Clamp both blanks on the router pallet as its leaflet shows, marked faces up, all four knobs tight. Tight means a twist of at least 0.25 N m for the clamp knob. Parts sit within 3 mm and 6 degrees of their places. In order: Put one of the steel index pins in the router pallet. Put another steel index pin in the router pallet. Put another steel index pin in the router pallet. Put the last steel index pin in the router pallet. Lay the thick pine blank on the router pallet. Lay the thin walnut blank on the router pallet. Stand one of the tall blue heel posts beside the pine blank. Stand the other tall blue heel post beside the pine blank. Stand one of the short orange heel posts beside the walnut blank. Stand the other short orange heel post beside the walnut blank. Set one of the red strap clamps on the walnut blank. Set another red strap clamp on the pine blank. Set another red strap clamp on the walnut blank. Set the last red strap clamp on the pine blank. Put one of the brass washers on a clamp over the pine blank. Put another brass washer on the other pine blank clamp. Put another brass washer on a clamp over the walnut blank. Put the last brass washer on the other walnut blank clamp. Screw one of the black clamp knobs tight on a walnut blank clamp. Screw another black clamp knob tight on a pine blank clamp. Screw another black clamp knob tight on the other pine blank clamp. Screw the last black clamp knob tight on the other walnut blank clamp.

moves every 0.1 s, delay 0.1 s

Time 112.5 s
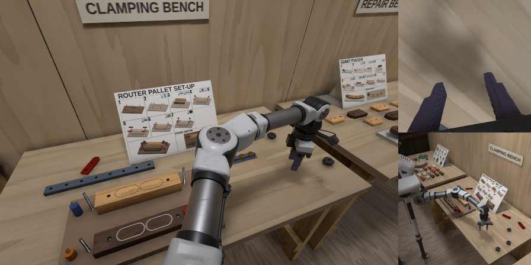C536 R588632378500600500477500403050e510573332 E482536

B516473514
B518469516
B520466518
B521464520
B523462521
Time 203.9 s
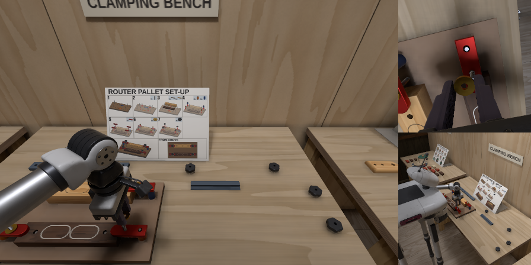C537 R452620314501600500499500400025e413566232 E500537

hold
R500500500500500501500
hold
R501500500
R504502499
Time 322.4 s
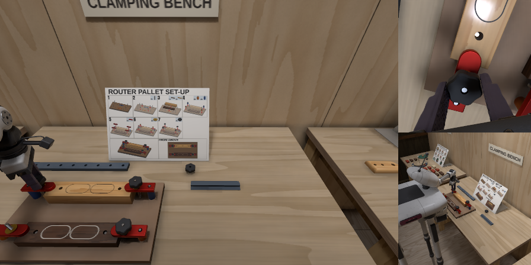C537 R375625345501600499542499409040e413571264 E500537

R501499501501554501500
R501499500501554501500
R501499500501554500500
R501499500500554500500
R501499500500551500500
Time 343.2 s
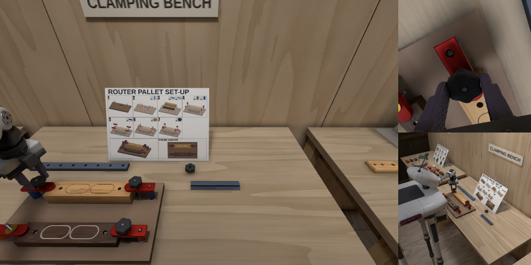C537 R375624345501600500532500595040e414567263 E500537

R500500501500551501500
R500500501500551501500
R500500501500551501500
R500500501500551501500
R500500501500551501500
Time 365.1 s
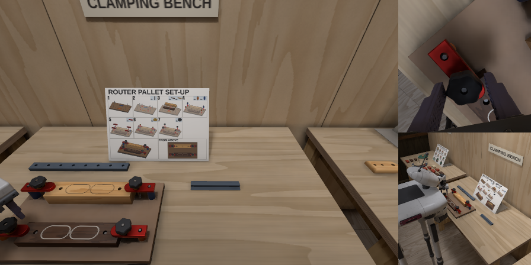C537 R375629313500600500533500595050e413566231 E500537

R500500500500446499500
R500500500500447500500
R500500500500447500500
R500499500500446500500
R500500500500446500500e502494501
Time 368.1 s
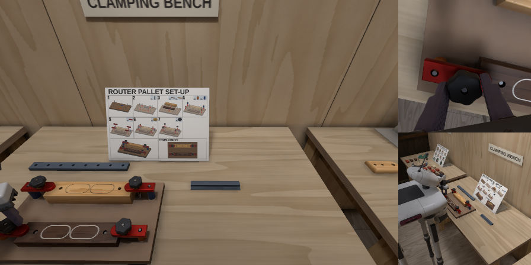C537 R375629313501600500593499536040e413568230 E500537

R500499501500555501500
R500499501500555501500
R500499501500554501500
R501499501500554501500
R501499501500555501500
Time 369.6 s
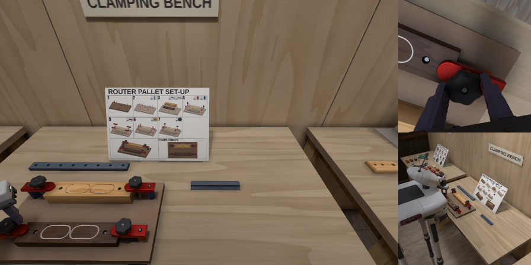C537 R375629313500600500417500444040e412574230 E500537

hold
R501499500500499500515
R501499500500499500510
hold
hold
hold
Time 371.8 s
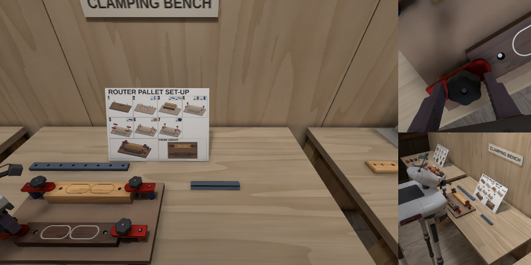C537 R375629313500600500599500488050e413570230 E500537

R500500500501446500500
R500500500500447500500
R500500500500447500500
R500500500501446500500
R500500500501446500500
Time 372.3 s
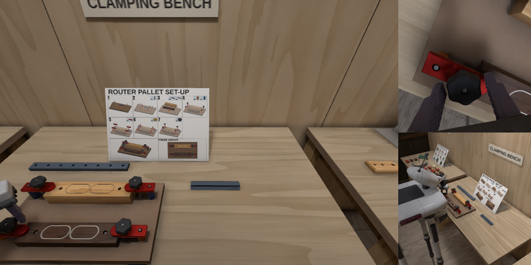C537 R375629313500600500571500570050e413567231 E500537

R500500500500446499500e501496501
R500499501500446499500
R500499500500447500500
R500500500500447500500
R500500500501446500500
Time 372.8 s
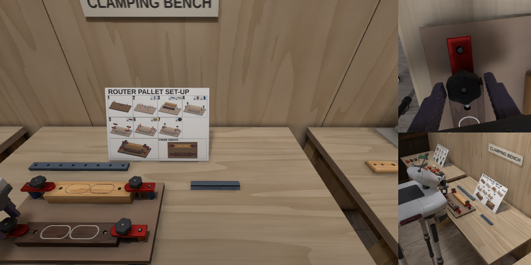C537 R375629313500600500478500598050e414563231 E500537

R500500500501446500500
R500500500500450500500
R500500500500469500500
R500500500500489500500
hold
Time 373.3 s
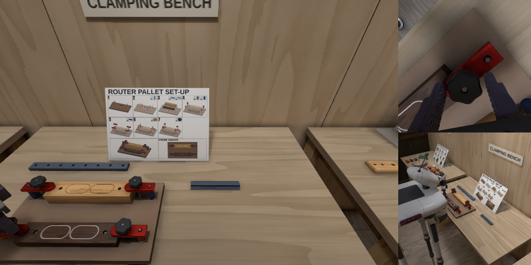C537 R375629313500600500411500546050e415559232 E500537

hold
R500500500500500500460
R500500500500500500460
R500500500500500500460
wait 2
R500500500500500500460
R500500500500504500500
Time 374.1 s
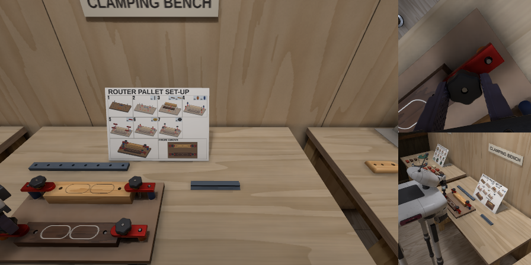C537 R375629313500600500410500545040e415559232 E500537

R500500500500523500500
R500500500500543500500e497511498
R500500500500552500500
R500500500500553500500
R500500500499553500500
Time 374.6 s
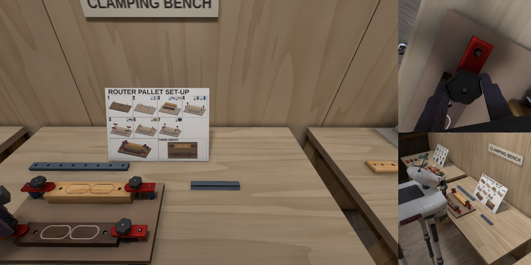C537 R375629313500600500454500589040e414564231 E500537

R500500500499553500500
R500500500499554501500
R500500500499554501500
R500500500499554501500
R500500500499554501500
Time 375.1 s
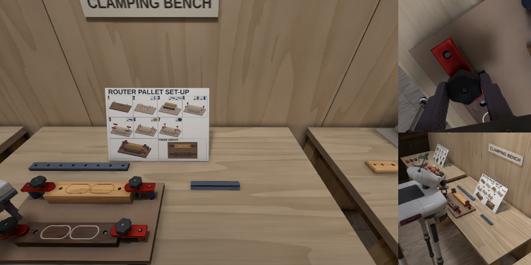C537 R375629313500600500550500587040e413567230 E500537

R500500500499554501500
R500500500499553501500
R500500500499553501500
R500500500499554501500
R500500501500554501500
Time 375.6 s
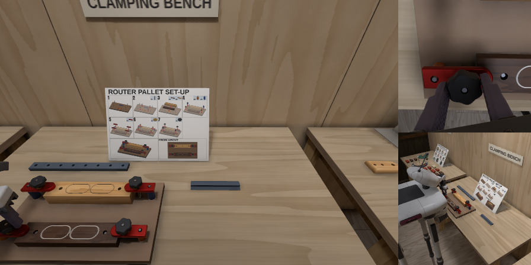C537 R375629313501600500599499514040e413569230 E500537

R500500501500554501500
R500500500500554502500
R501500500500554502500
R501500500500553501500
R501499500500553501500
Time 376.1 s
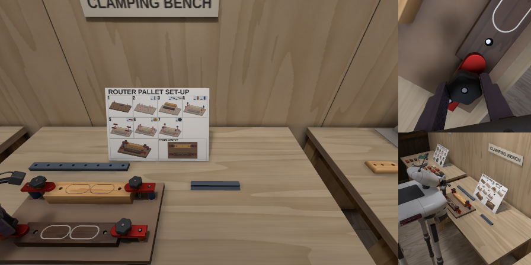C537 R375629313500600499565499424040e412572230 E500537

R501499500500554500500
R501499500500554500500
R501499500500554500500
R501499500500554500500
R501499500500554500500
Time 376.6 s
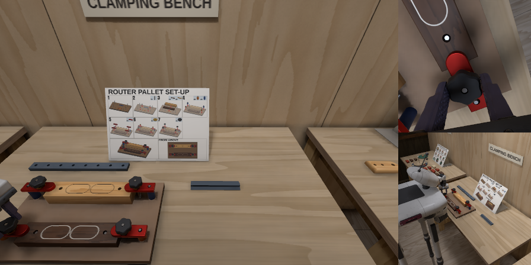C537 R375629313500600500461500408040e412574230 E500537

R501499500500550500500
R501499500500531500500
R501499500500511500500
hold
hold
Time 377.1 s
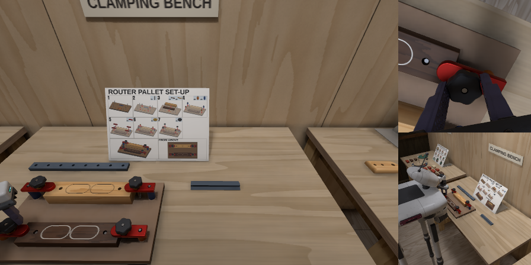C537 R375629313500600500417500444040e412575230 E500537

R501499500500500500514
R501499500500500500510
hold
hold
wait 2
R499501499500496500500
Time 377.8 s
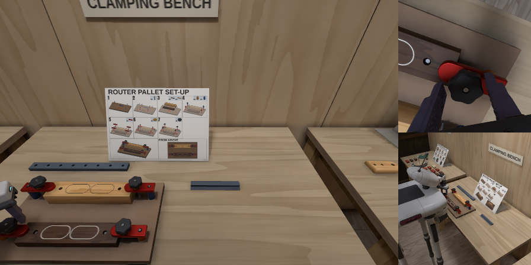C537 R375629313500600500417500445050e412575230 E500537

R499500500500477500500e500502500
R500500500500457500500
R501500500500448500500
R500500500500447500500
R500500500501446500500
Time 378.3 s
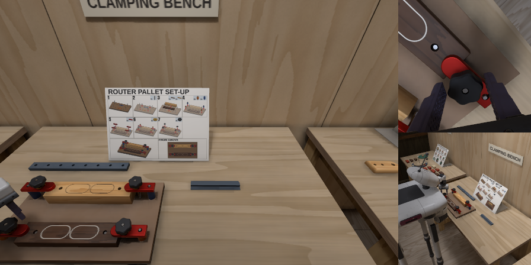C537 R375629313500600500465500406050e412574230 E500537

R500500500501446500500
R500500500500447499500
R500500500500447499500
R500500500500446500500
R500500500501446500500
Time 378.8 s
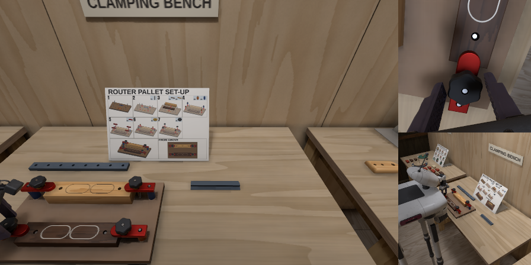C537 R375629313500600500552500415050e412572230 E500537

R500500500501446500500
R500500499500446500500
R500499500500447500500
R500500501501447500500
R500500500501446500500e500499500
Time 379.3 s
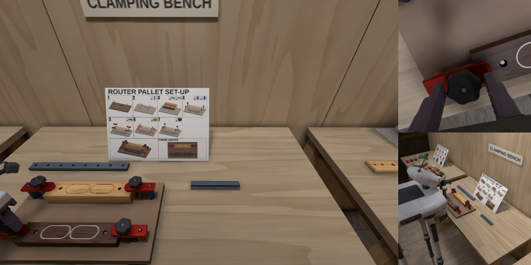C537 R375629313500600500600500508050e413569230 E500537

R500500500500446499500
R500500500500447499500
R500500500500447500500
R500500500500446500500
R500500500501446500500
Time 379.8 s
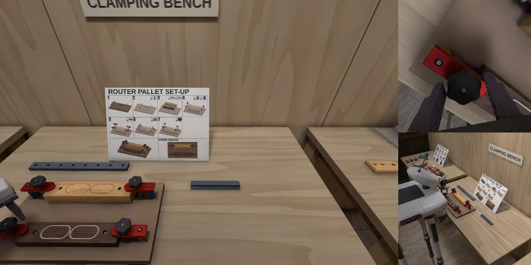C537 R375629313500600500555500584050e413567231 E500537

R500500500501446500500
R500499499500446500500
R500499500500447500500
R500500501500447500500
R500500500500446500500
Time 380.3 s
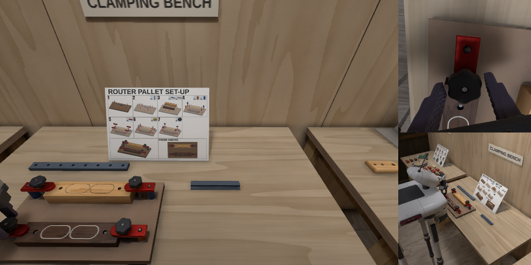C537 R375629313500600500458500591050e414563231 E500537

R500500500501450500500
R500500500501469500500
R500500500500489499500
hold
R500500500500500500500
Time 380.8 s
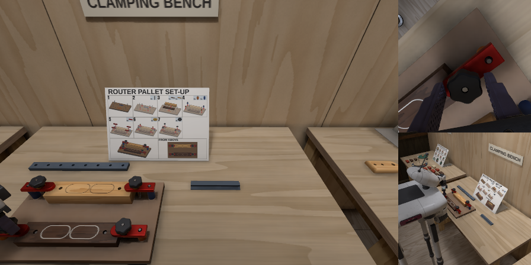C537 R375628313500600500410500544050e415559232 E500537

R500500500
hold
R500500500500500500460
R500500500500500500460
R500500500500500500460
hold
R500500500500500500460
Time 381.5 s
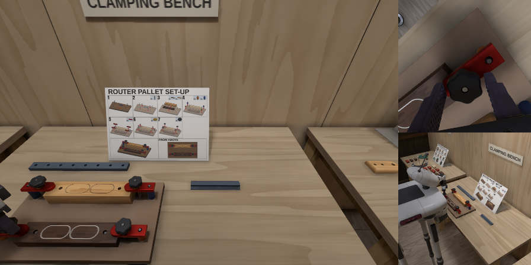C537 R375629313500600500410500544048e415559232 E500537

R500500500500500500490
R500500500500504500490
R500500500500523500490
R500500500499543500500
R500500500499552500500e497512499
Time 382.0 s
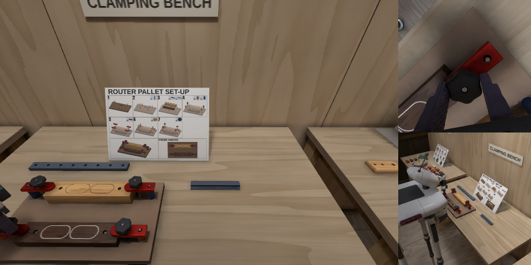C537 R375629313500600500417500556040e414560232 E500537

R500500500499553500500
R500500500499553500500
R500500500499554500500
R500500500499554501500
R500500500499554501500
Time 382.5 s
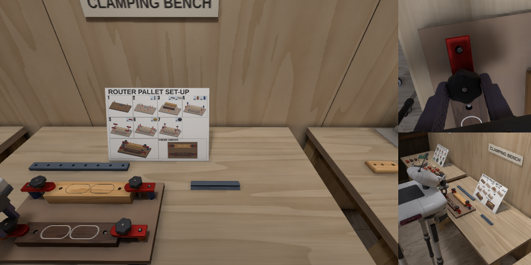C537 R375629313500600500502500600040e413565231 E500537

R500500500499554501500
R500500500499554501500
R500500501499554501500
R500500501499554501500
R500500501499553501500
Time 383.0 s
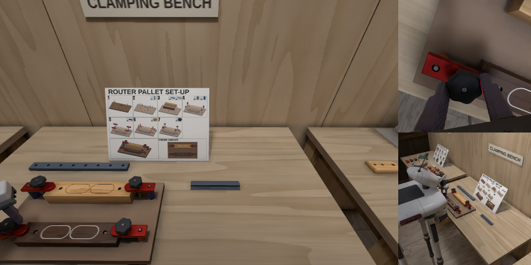C537 R375629313501600500586499552040e413569230 E500537

R500500501500553501500
R500500501500554501500
R500500501500554501500
R501500501500554501500
R501500501500554501500
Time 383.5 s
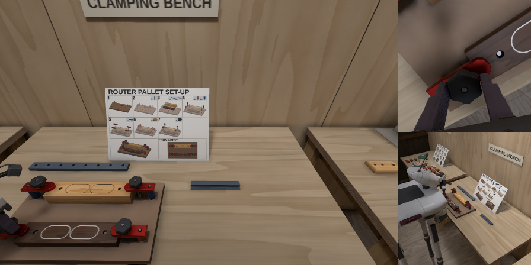C537 R375629313501600500585499447040e412572231 E500537

R501500501500554501500
R501500501501554501500
R501500500501554501500
R501500500501554501500
R501500500500554500500
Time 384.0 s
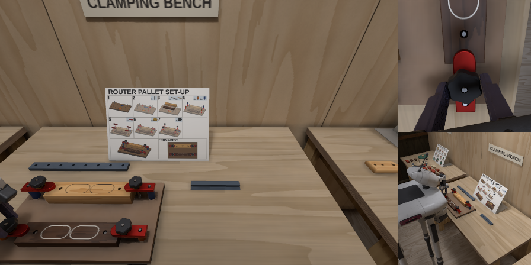C537 R375629313500600499511499401040e412573230 E500537

R501500500500554500500
R501500500500554500500
R501500500500550500500
R501499500500532500500
hold
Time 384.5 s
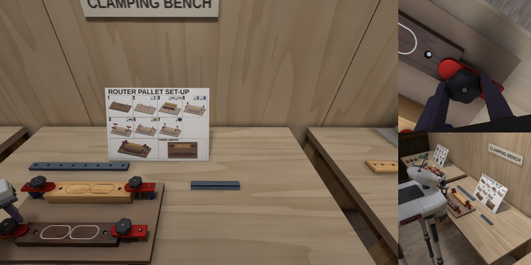C537 R375629313500600500419500441040e412575230 E500537

hold
hold
R501499500500500500514
R501499500500500500510
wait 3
R500500499
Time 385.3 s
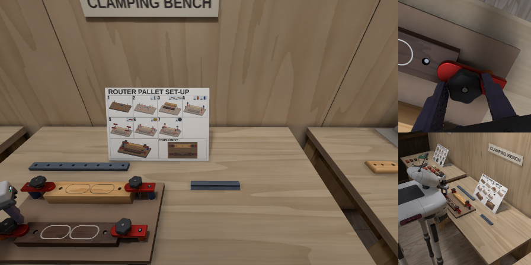C537 R375629313500600500417500445050e412575230 E500537

R500501499500488500500
R500501500500466500500
R500500500500451500500e500501500
R500499500500447500500
R500500500501447500500
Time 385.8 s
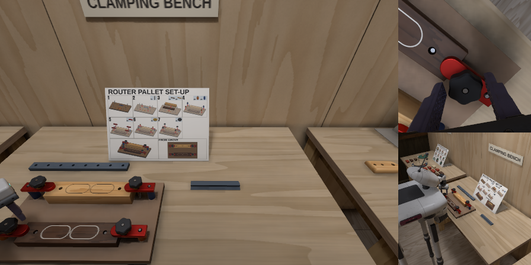C537 R375629313500600500447500415050e412575230 E500537

R500500500501447500500
R499500500500446500500
R499500500500446499500
R500500500501446500500
R500500500501446500500
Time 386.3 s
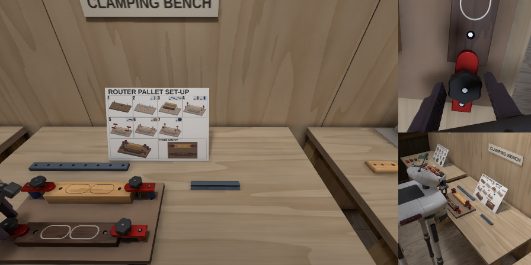C537 R375629313500600500552500415050e412572230 E500537

R501500500500447500500
R500500500500447499500
R500500500501446500500
R500500500501446500500
R500500500500447500500
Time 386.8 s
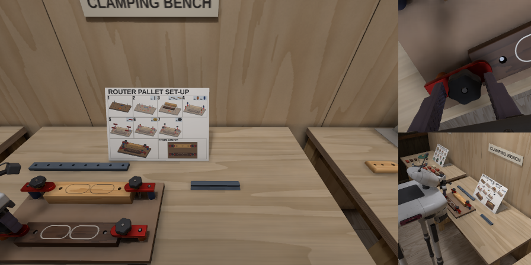C537 R375629313500600500599500489050e412570230 E500537

R500500500500447500500
R500500500501446500500
R500499500501446500500
R500499500500446499500
R500500501500446499500
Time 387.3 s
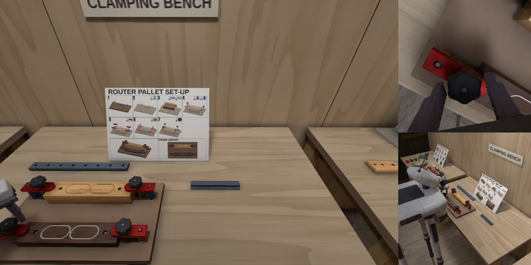C537 R375629313500600500563500578050e413567230 E500537

R500500500500447500500
R500500500500447500500e501496500
R500500500501446500500
R500500500501446500500
R500500500500447500500
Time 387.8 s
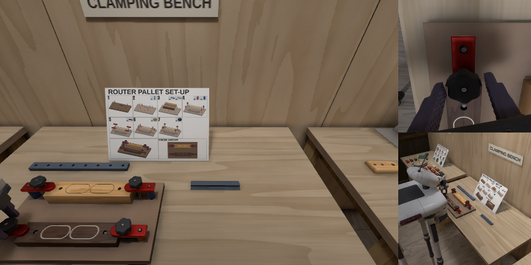C537 R375629313500600500468500595050e414564231 E500537

R500500500500447500500
R500500500500458500500
R500500500500479499500
hold
R500500500500500500500
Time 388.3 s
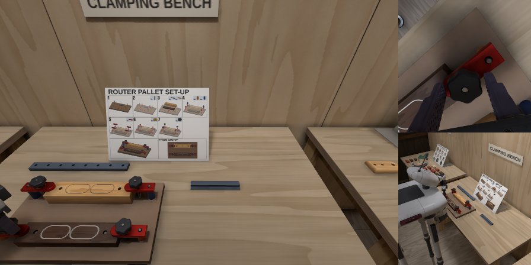C537 R375629313500600500410500544050e414560232 E500537

hold
R500500500500501500460
R500500500500500500460
R500500500500500500460
hold
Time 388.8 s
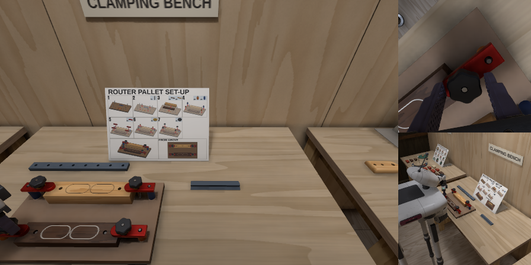C537 R375629313500600500410500544050e414560232 E500537

hold
R500500500500500500460
hold
hold
R500500500500511500500
R500500500500532500500
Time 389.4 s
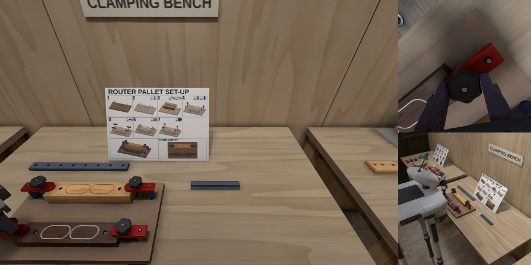C537 R375629313500600500410500545040e414560232 E500537

R500500500500546500500
R500500500500550501500
R500500500500551501500
R500500500500551501500
R500500500500551501500
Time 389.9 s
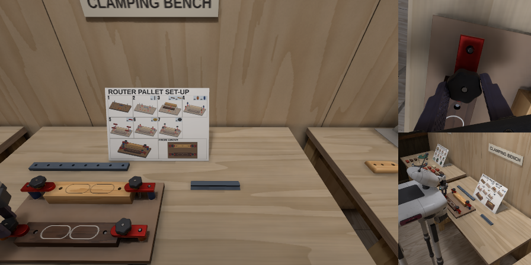C537 R375629313500600500468500595040e414564231 E500537

R500500500500551501500
R500500500500551501500
R500500500499551501500e498510500
R500500500499551501500
R500500501499551501500
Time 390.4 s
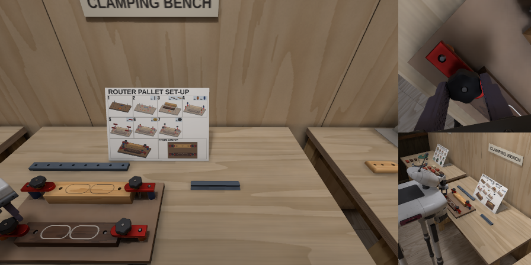C537 R375629313500600500559500581040e413568230 E500537

R500500501499551501500
R500500501499552501500
R500500501500552501500
R500500501500551501500
R500500501500551501500
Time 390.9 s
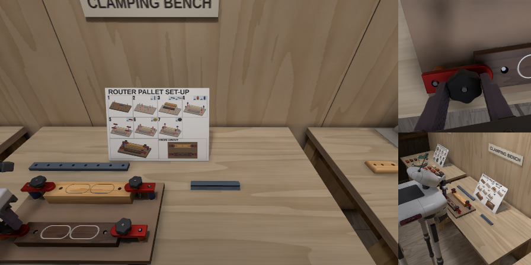C537 R375629313501600500599499488040e412571230 E500537

R501500501500551501500
R501500501500551501500
R501500501500551501500
R501499501500552501500
R501499501500552501500
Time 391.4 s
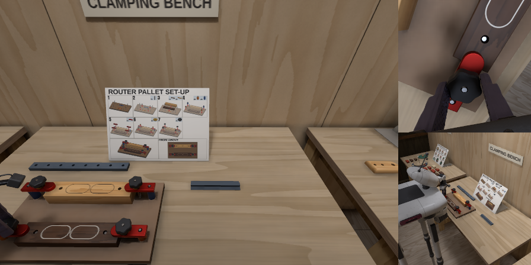C537 R375629313501600499556499417040e412573231 E500537

R501499500501549501500
R501499500500544500500
R501499500500538500500
R501499500500532500500
R501499500500526500500
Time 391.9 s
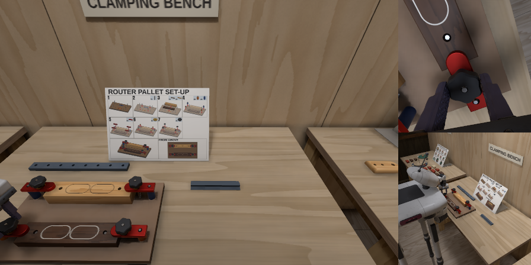C537 R375629313500600500476500403040e412574230 E500537

R501499500500521500500
R500500500500516500500
R500500500500512500500
R500500500500508500500
hold
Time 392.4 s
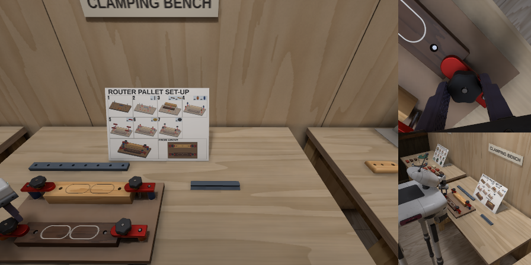C537 R375629313500600500444500417039e412575230 E500537

hold
R500500500500502500521
hold
hold
hold
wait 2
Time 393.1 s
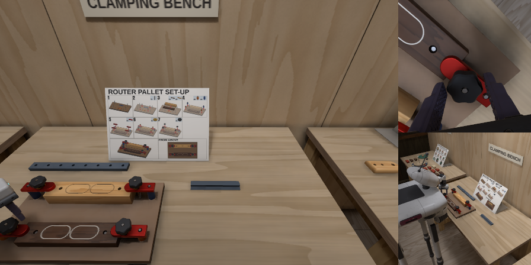C537 R375629313500600500442500418056e412575230 E500537

hold
hold
R500491500
R500480500
R500468500
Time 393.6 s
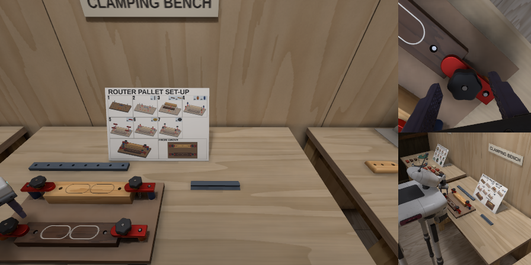C537 R375625313500600500442500419060e412573230 E500537

R501461500
R501458500
R500459500
R500467500
R500478501
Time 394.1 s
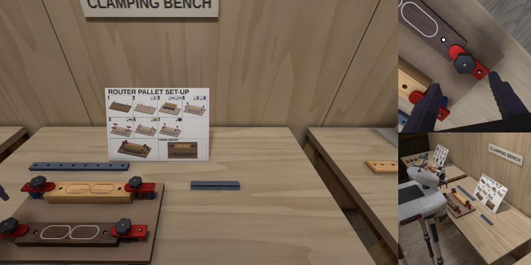C537 R375605313500600500442500419060e413564232 E500537

R500489501
hold
hold
hold
hold
